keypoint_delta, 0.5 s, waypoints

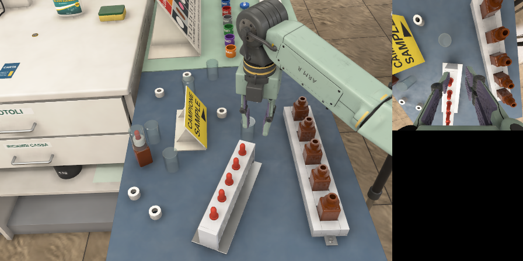R 92 575 584, 0 100 1, 95 0 -33, 34. Base. Camera 715, -6 71 70, 100 8 0

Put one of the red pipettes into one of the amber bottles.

R468512472499499501496499494 B500500500
